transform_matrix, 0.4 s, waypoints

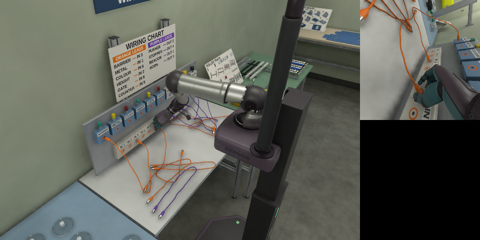R 629 -33 82, 56 2 -83, -3 100 0, 12, tips 15 27 124, 15 67 125, 6 43 70, -10 41 63, -22 40 57. Base. Camera -252 930 1055, 49 -66 -58, -81 -59 0
matrix: -0.828 -0.029 0.560 0.629 -0.023 1.000 0.017 -0.033 -0.560 0.002 -0.828 0.082; gripper: 0.012; thumb: 0.015 0.027 0.124; index: 0.015 0.067 0.125; middle: 0.006 0.043 0.070; ring: -0.010 0.041 0.063; little: -0.022 0.040 0.057
base: 0.000 0.000 0.000

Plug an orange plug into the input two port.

matrix: -0.828 -0.033 0.560 0.594 -0.026 0.999 0.019 -0.023 -0.560 0.001 -0.828 0.111; thumb: 0.015 0.028 0.124; index: 0.015 0.066 0.125; middle: 0.006 0.043 0.073; ring: -0.010 0.041 0.065; little: -0.021 0.040 0.059
